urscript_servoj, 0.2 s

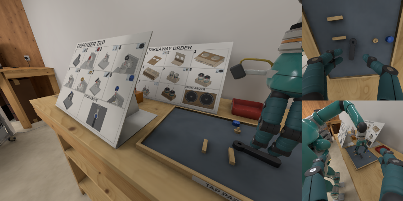R joints 21 61 30 118 134 -84 54, 334 -249 1170, 11 95 -29, 99 -13 -3, 126, tips 0 -75 146, 12 74 147, -12 74 147. L joints 121 39 -111 99 -68 58 79, 442 40 922, 0 0 -100, 99 11 0, 49, tips 0 33 145, 12 -32 146, -12 -32 147. Torso joints 471. Base. Head 48 22. Camera 170 69 1059, 62 69 -37, 74 -67 0
servoj([0.3695, 1.0582, 0.5229, 2.0528, 2.3302, -1.4639, 0.9479]) # right
rq_move(0) # right
set_thumb([0.000, -0.075, 0.146]) # right
set_index([0.012, 0.074, 0.147]) # right
set_middle([-0.012, 0.074, 0.147]) # right
servoj([2.1057, 0.6733, -1.9440, 1.7257, -1.1940, 1.0127, 1.3807]) # left
rq_move(157) # left
set_thumb([0.000, 0.033, 0.145]) # left
set_index([0.012, -0.032, 0.146]) # left
set_middle([-0.012, -0.032, 0.147]) # left
set_torso([0.471])
set_base([0.000, 0.000, 0.0000])
set_head([0.8364, 0.3823])

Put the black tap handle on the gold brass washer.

servoj([0.3688, 1.0573, 0.5225, 2.0525, 2.3301, -1.4641, 0.9475]) # right
servoj([2.0960, 0.6680, -1.9506, 1.7273, -1.2085, 0.9978, 1.3893]) # left
set_base([0.000, 0.000, 0.0005])
